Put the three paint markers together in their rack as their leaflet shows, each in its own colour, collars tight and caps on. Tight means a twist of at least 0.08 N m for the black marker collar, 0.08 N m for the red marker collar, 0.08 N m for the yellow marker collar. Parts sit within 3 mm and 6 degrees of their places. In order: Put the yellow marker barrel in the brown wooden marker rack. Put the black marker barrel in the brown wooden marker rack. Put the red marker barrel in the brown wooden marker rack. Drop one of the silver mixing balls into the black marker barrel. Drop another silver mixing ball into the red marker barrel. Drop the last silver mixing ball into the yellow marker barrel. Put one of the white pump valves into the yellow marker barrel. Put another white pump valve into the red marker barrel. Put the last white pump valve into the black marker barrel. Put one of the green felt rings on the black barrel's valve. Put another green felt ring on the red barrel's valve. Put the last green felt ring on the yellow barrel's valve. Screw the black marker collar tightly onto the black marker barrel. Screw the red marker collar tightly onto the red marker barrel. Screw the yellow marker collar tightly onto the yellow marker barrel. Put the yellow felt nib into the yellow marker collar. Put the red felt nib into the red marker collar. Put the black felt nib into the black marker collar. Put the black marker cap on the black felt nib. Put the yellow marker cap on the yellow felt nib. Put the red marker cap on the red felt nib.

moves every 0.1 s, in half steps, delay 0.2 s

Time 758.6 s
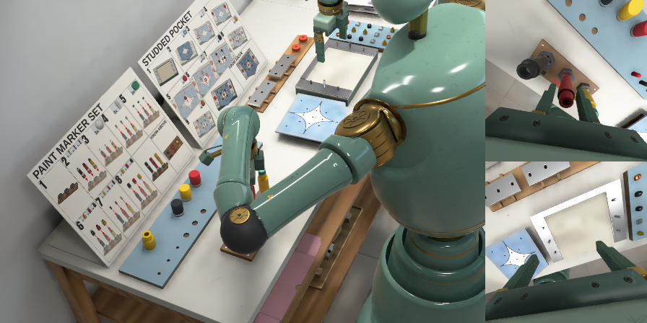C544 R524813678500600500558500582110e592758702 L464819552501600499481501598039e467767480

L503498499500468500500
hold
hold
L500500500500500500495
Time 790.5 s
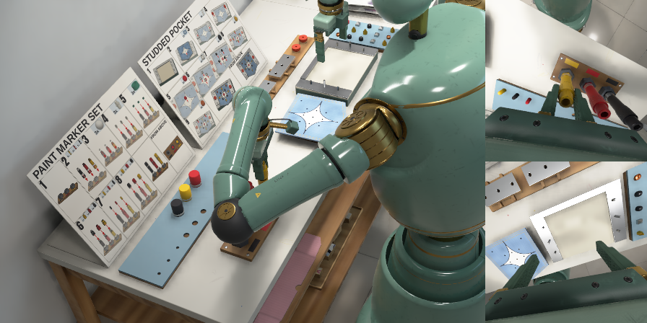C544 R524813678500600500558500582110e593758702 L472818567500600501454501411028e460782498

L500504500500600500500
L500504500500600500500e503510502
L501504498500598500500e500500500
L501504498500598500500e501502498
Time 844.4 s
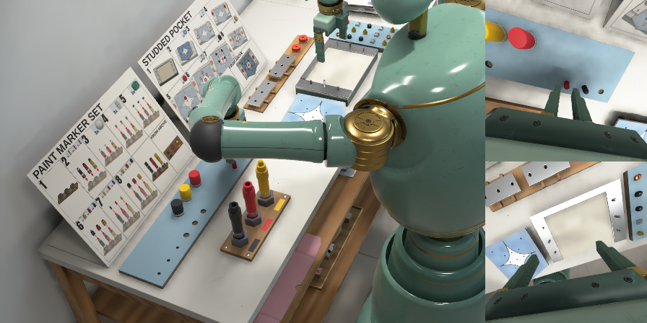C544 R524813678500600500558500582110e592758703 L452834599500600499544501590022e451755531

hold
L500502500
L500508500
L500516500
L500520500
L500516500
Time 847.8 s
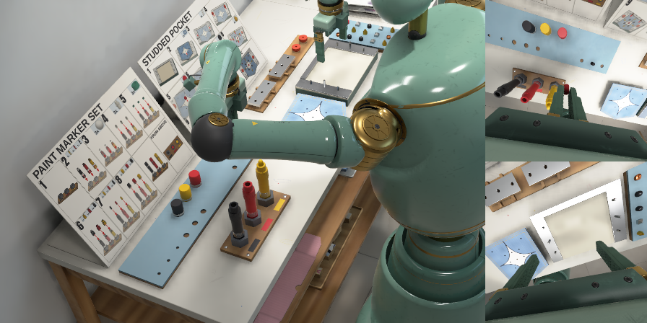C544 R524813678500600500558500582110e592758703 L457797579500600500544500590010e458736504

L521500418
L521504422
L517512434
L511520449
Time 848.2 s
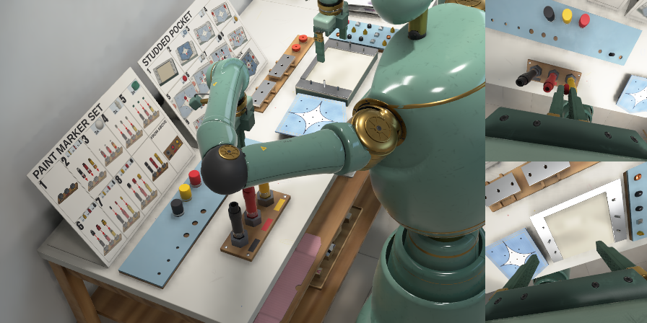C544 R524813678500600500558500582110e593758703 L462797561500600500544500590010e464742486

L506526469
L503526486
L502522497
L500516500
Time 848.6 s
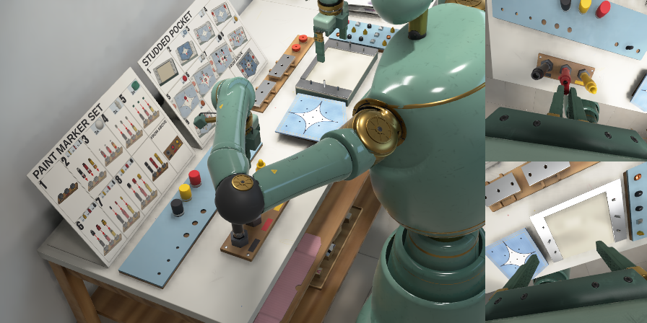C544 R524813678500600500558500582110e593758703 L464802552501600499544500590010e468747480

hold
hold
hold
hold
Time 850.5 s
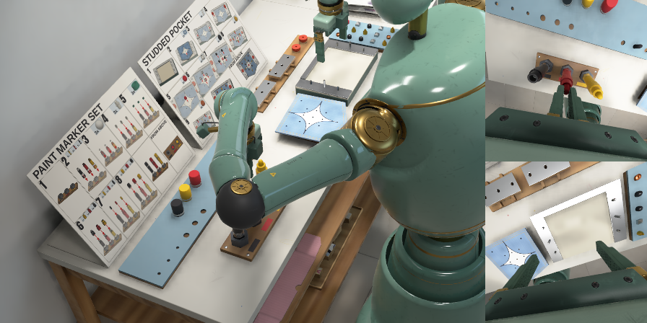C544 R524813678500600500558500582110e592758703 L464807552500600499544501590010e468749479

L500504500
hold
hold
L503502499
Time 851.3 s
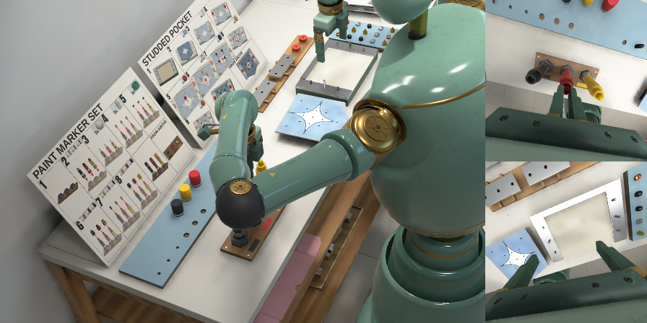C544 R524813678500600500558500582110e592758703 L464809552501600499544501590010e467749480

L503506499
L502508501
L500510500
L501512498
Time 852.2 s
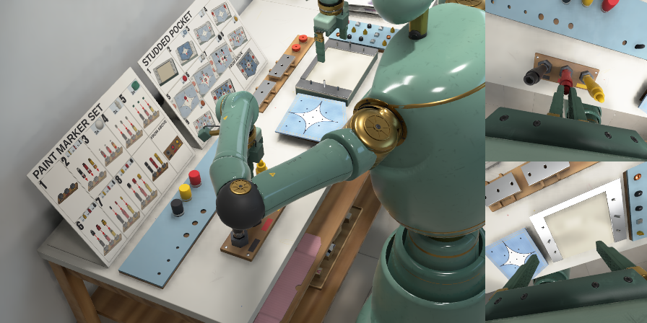C544 R524813678500600500558500582110e592758703 L464809552500600499544501590010e467750480

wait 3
L501510498
L501506498
L501504498
L501500498
L501498498
L501498498
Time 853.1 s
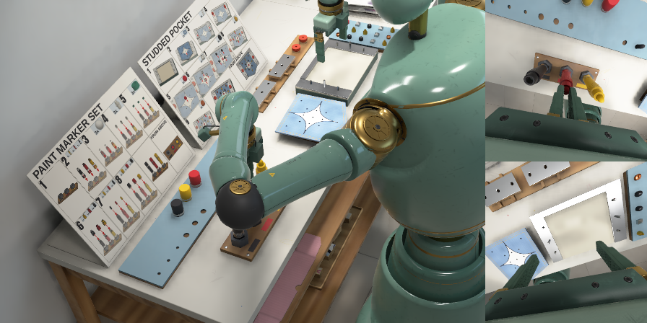C544 R524813678500600500558500582110e592758703 L464809552500600499544501590010e467750480

L501496498
hold
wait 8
L500502500
hold
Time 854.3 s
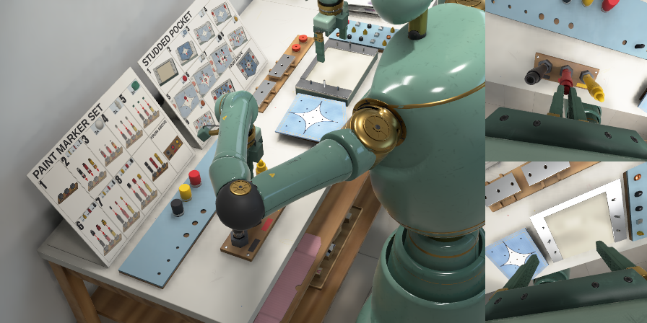C544 R524813678500600500558500582110e592758703 L464809552501600499544500590010e467750480

L501502498
Le501494498
hold
hold
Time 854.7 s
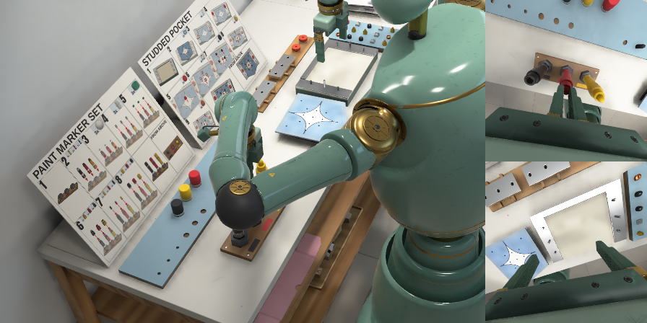C544 R524813678500600500558500582110e593758702 L464809552501600499544500590010e467749479

hold
L500500500500500500515
L500500500500500500511
hold
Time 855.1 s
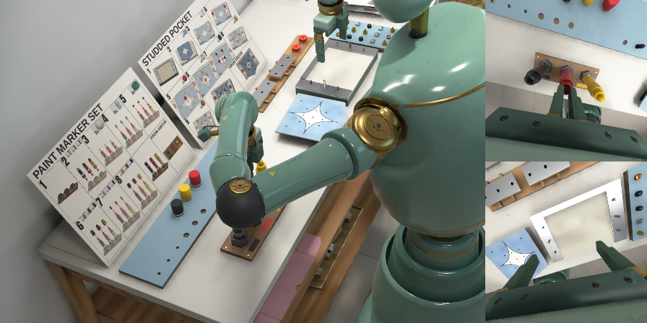C544 R524813678500600500558500582110e593758702 L464809552501600499544500590010e467749480

hold
hold
hold
L501492498
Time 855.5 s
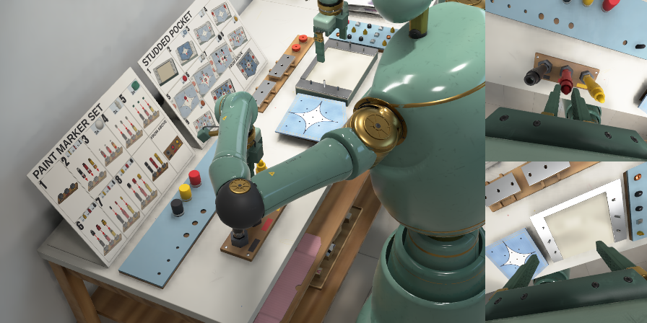C544 R524813678500600500558500582110e593758702 L464809552501600499544500590021e467749480

L502484501
L501470503
L500462509
L496472532
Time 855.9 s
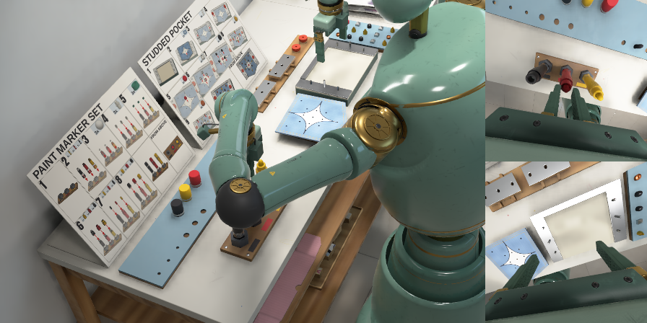C544 R524813678500600500558500582110e593758702 L464806552501600499544500590021e468748480

L493484558
L490492579
L489498588e465462590
L487500592
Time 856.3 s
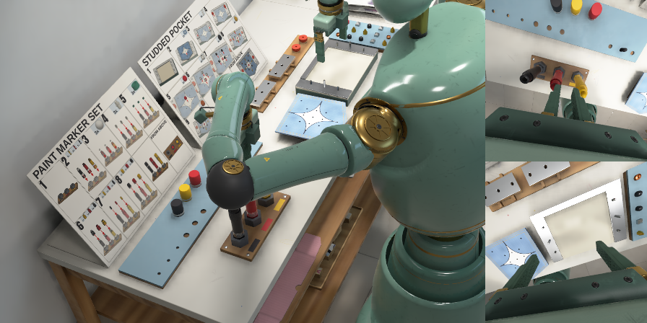C544 R524813678500600500558499582110e592758702 L462801564501600499544501590021e462741492

L488500590
L489500593
L489500593
L487504592
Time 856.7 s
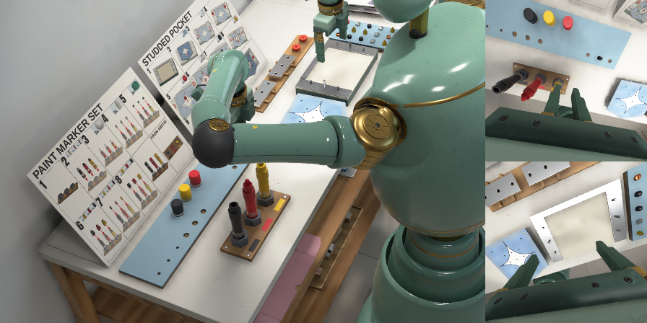C544 R524813678500600501558499582110e592758702 L460801584501600498544501590021e456735513

L486510589
L490530579
L491554564
L492574539
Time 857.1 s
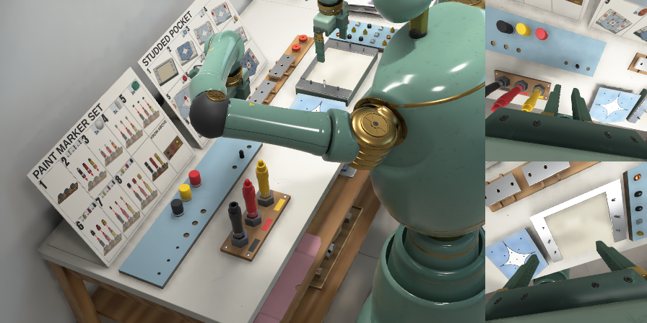C544 R524813678500600500558499582110e592758702 L457805603501600498544501590021e455736532

L495584518
L500584504
L500574500
L501562498
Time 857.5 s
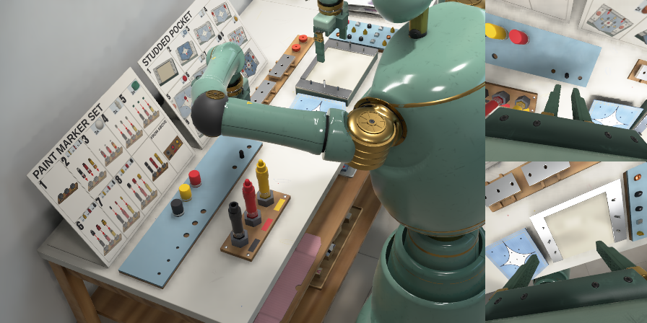C544 R524813678500600500558499582110e593758702 L456822609501600499544501590021e454747540

L503548499
L501532498
L501520498
hold
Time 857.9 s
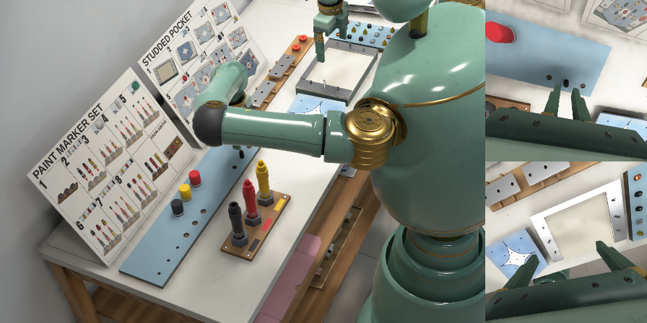C544 R524813678500600500558500582110e593758702 L457833609501600499544501590021e453753541

L501502498
hold
hold
L500498500
hold
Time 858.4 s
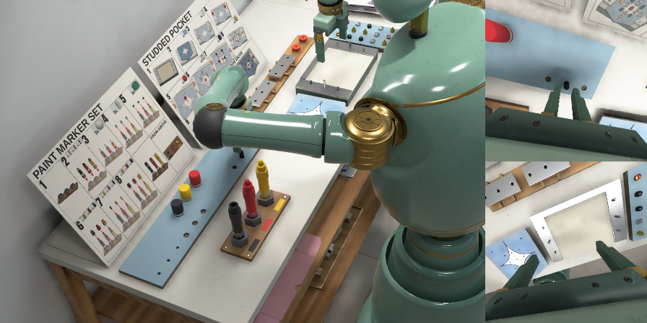C544 R524813678500600500558500582110e593758702 L456834609501600499544500590021e453754541

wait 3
L502504501
L502510501
L500518500
L500524500
L502520501
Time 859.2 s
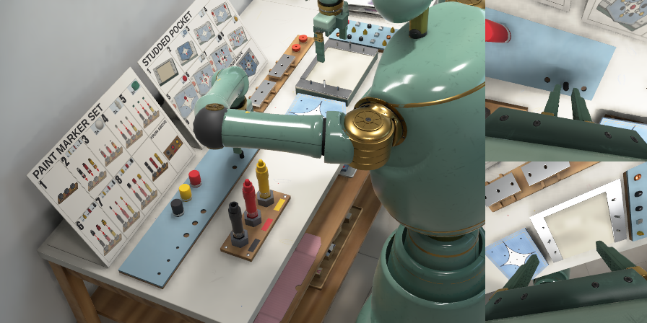C544 R524813678500600500558500582110e593758702 L456837609501600499544500590021e453756542

L502514501
hold
L501500498
hold
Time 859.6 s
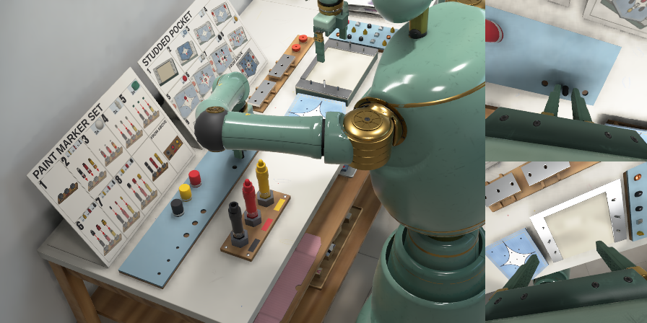C544 R524813678500600500558500582110e593758702 L457840609501600499544500590021e453758542

hold
L500500500500500500478
hold
hold
L501498498
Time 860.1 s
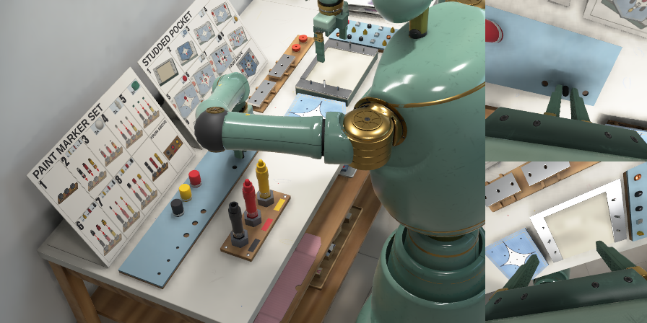C544 R524813678500600500558500582110e593758702 L457840609501600499544500590011e453758542

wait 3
L500492500
L500482500
L501470498
L501458498
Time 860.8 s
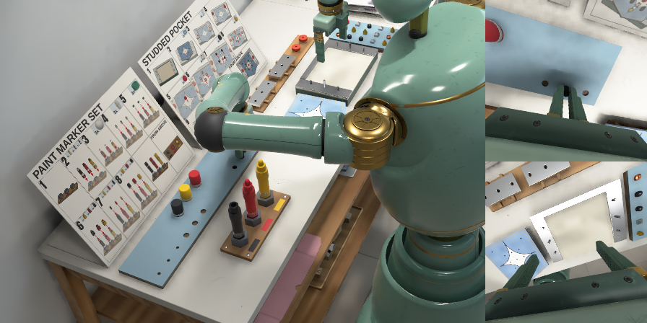C544 R524813678500600500558500582110e593758702 L456839609501600499544500590011e453757542

L503442499
L501428498
L500418500
L501414498
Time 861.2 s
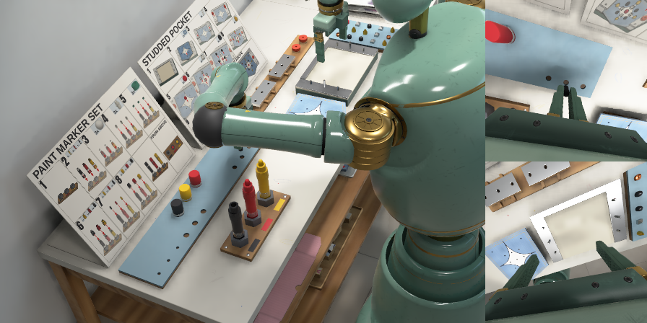C544 R524813678500600500558500582110e593758702 L457828609500600500544500590011e453749540

L501412494
L501414487
L501422466
L501438445
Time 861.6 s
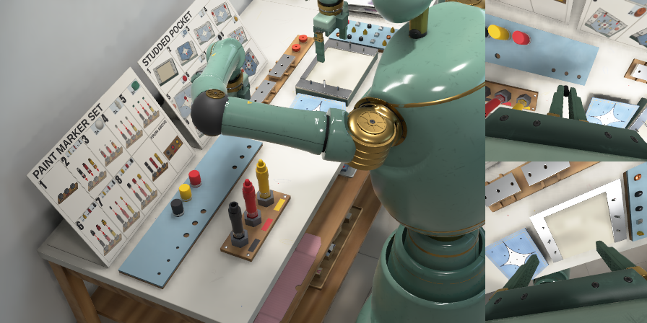C544 R524813678500600500558500582110e593758702 L456809608500600500544500590011e455739536

L500460427
L499478417
L499490412
L499498412
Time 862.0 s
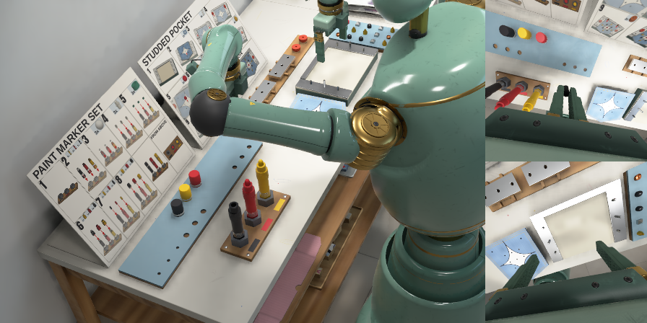C544 R524813678500600500558500582110e593758702 L456798595500600500544500590011e456734521

L500502410
L499502412
L499500412
L499500412
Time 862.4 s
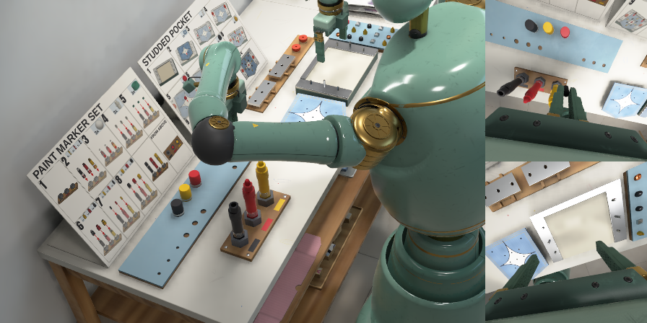C544 R524813678500600500558500582110e593758702 L456797576500600500544500590011e459737501

L500502410
L501502409
L502502411
L502504416
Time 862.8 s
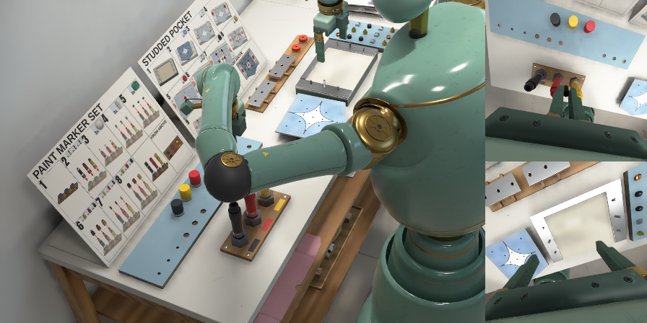C544 R524813678500600500558500582110e593758702 L456797557500600500544500590011e466744482

L503510426
L502516439
L500524463
L498530483
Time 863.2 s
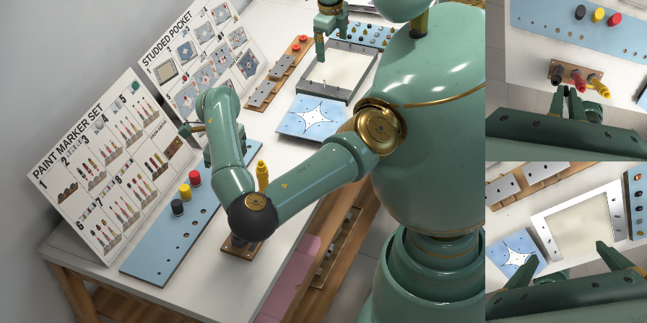C544 R524813678500600500558500582110e593758702 L456798540500600500544500590011e476754469

L498526495
L501516498
L501506498
hold
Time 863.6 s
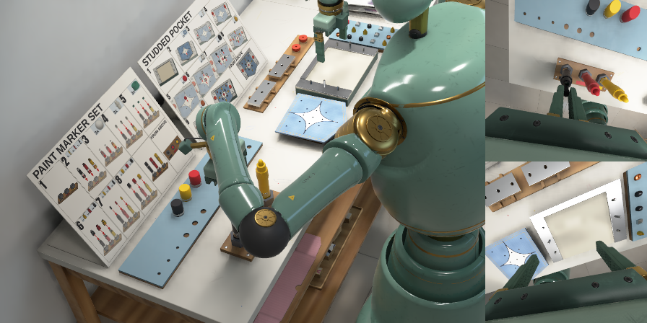C544 R524813678500600500558500582110e593758702 L456804536501600499544500590011e478756468

hold
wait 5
L502502501
L501504503
L501504503
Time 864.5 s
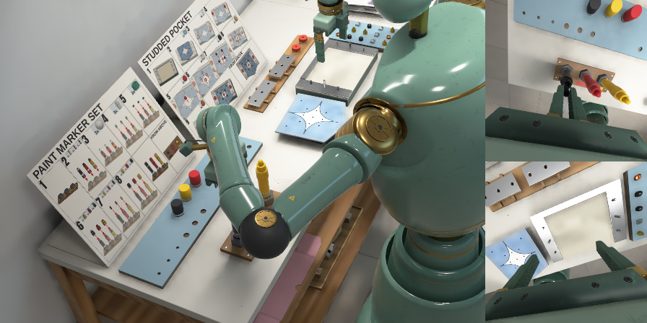C544 R524813678500600500558500582110e593758702 L456804536501600499544500590011e478757468

L500506500
L500506500
L500506500
L501504498
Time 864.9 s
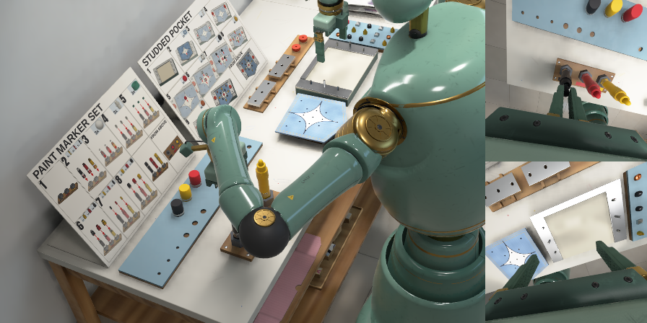C544 R524813678500600500558500582110e593758702 L456806537501600499544500590011e477757468

L501504498
L502506501
L502506501
L501506498
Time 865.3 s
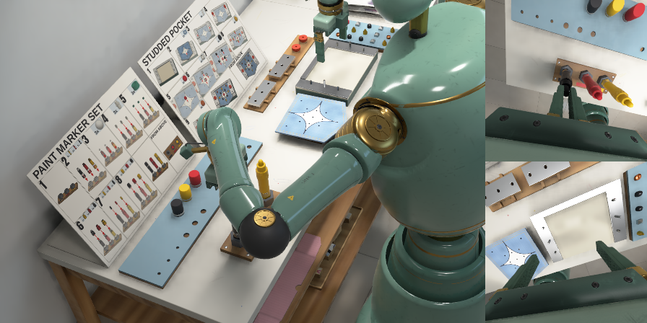C544 R524813678500600500558500582110e593758702 L456807537501600499544500590011e477757468

L501506498
hold
hold
hold
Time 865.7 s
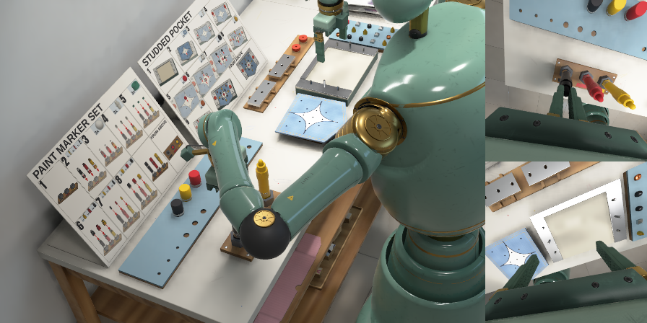C544 R524813678500600500558500582110e593758702 L456809537501600499544500590011e478757468

L500502500
L500506500
L501508498
L501508498
L500506500
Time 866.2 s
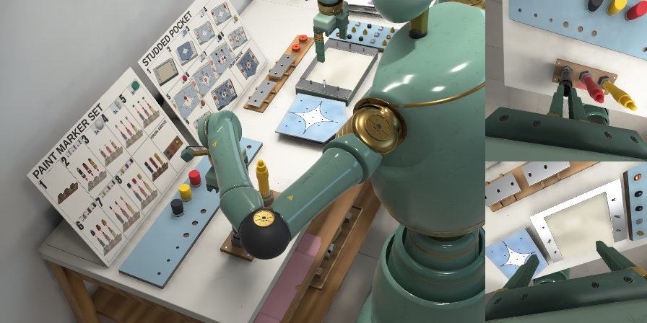C544 R524813678500600500558500582110e593758702 L456810537501600499544500590011e478757468

L500506500
L501508498
L501510498
hold
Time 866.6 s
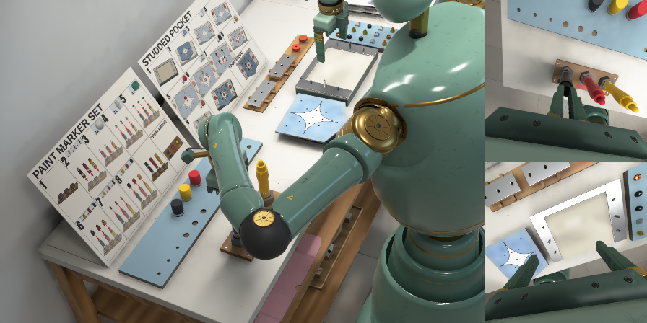C544 R524813678500600500558500582110e593758702 L456810537501600499544500590011e478757468

L501512498
hold
hold
hold
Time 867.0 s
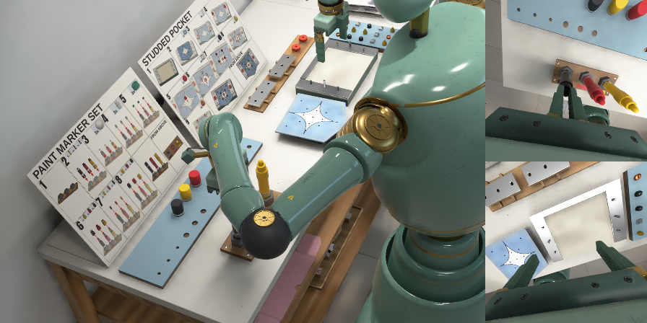C544 R524813678500600500558500582110e593758702 L456810537500600499544500590011e478757468

hold
hold
hold
hold
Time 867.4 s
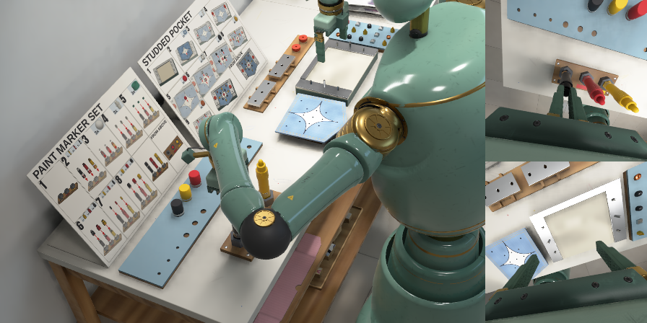C544 R524813678500600500558500582110e593758702 L456810537500600499544500590011e478757468

hold
L501508498
L499506497
L499504497
L501500498
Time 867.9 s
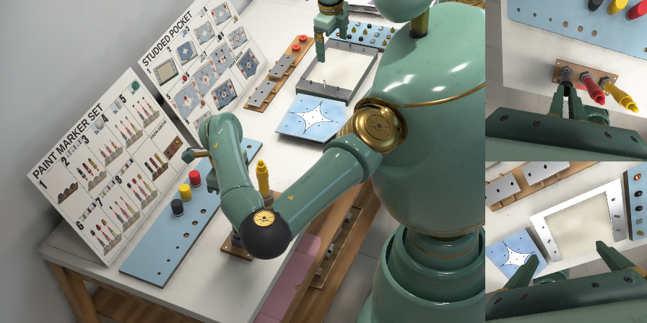C544 R524813678500600500558500582110e593758702 L456810537500600499544500590011e478757468

L501498498
hold
L501496498
hold
hold
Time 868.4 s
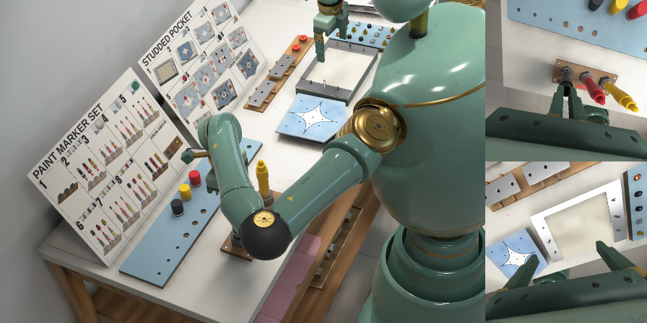C544 R524813678500600500558500582110e593758702 L456810537501600500544500590011e478758467

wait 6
L501500498
L501502498
hold
L501502498
hold
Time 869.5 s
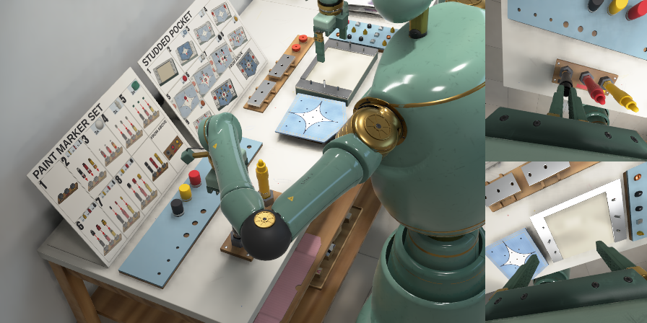C544 R524813678500600500558500582110e593758702 L456810536501600500544500590011e478758467

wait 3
L500500500499500502514
L500500500499500502511
hold
hold
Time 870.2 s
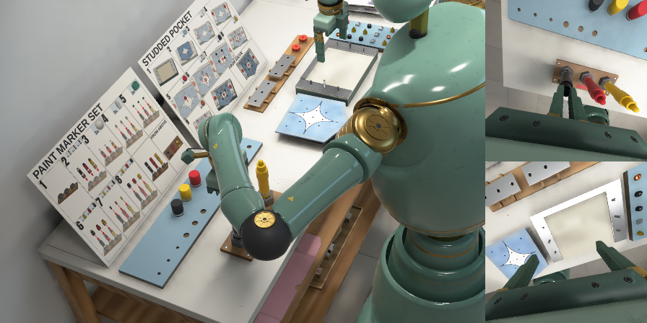C544 R524813678500600500558500582110e593758702 L455810536500600500544500590023e478758467

hold
hold
L501492498500500500517
L503484499
L502472501
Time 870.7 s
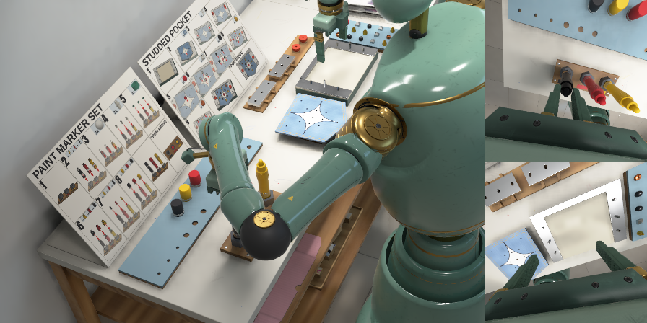C544 R524813678500600500558500582110e593758702 L455810536500600499544501590036e478758467

L496464502
L479466513
L462476527
L443486539
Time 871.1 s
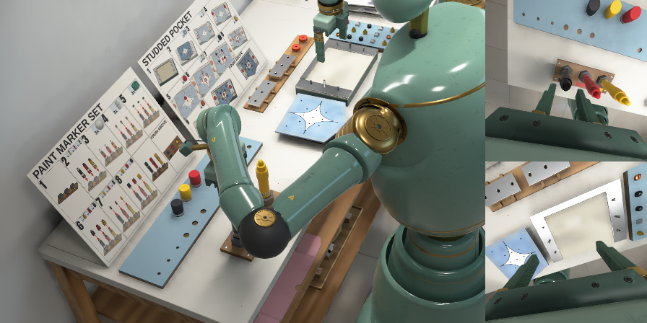C544 R524813678500600500558500582110e593758702 L454803538500600499544501590039e476755469

Re502500501 L430496546e458458554
L426500550
L423498551
L424502549
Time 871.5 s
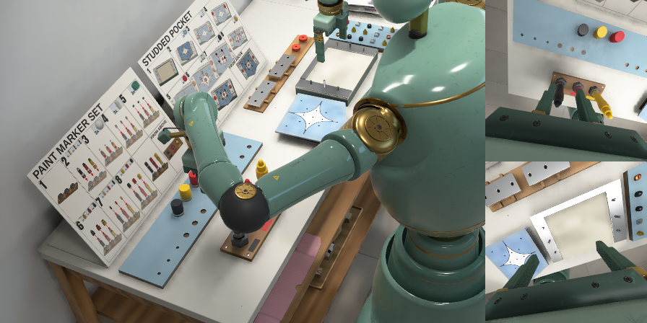C544 R524813678500600500558499582110e593758702 L439802547501600499544501590039e467747481

L424506549502500501500
L430520547
L438540541
L457560526
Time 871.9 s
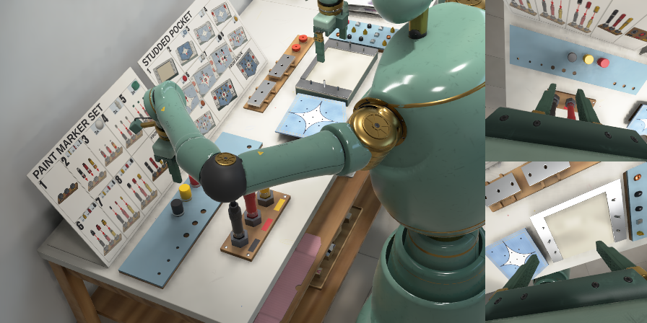C544 R524813678500600501558499582110e592758702 L423804558501600499544500590039e459744496

L477576512
L491578504e492524514
L497570501
L500558500
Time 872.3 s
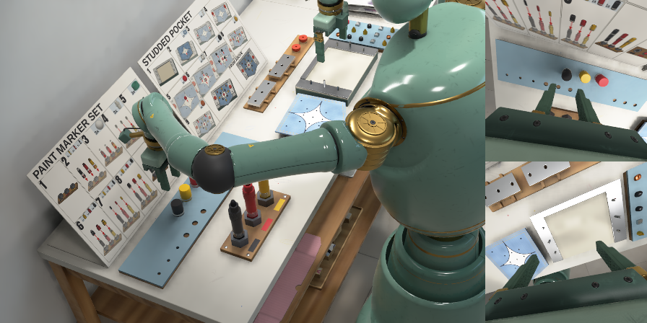C544 R524813678500600500558499582110e593758702 L417819563501600499544500590039e455749503

L501548498
L501530498
L501518498
hold
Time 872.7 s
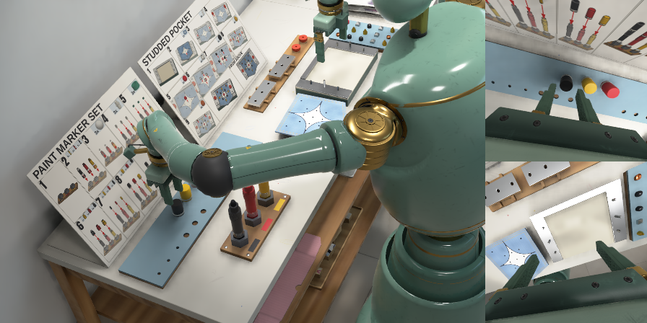C544 R524813678500600500558500582110e593758702 L417830563501600499544500590039e455753505

hold
hold
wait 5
L502504501
L502512501
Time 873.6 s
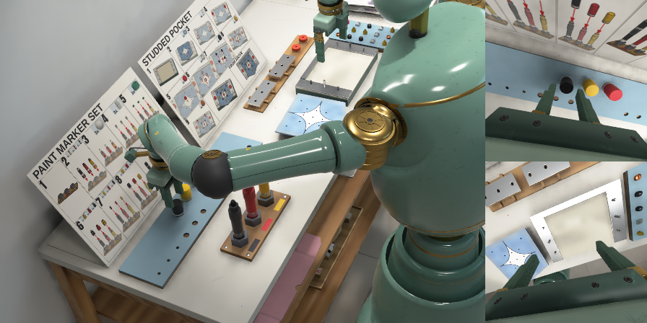C544 R524813678500600500558500582110e593758702 L417830563500600499544500590039e455754505

L502520501
L502526501
L501528498
L501528498
